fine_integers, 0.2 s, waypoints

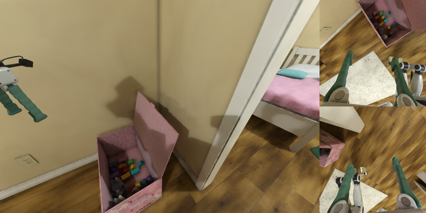R 578 -401 873, 0 0 -100, 0 -100 0, 124. L 464 571 896, 0 0 -100, 0 -100 0, 124. Camera 302 25 1129, 80 23 -55, 28 -96 0
57793,-40103,87280,-31415,8,2,12400,46356,57065,89559,31416,-5,1,12400

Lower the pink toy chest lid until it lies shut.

57793,-40103,87280,-31415,8,2,12400,46356,57065,89559,31416,-5,1,12400
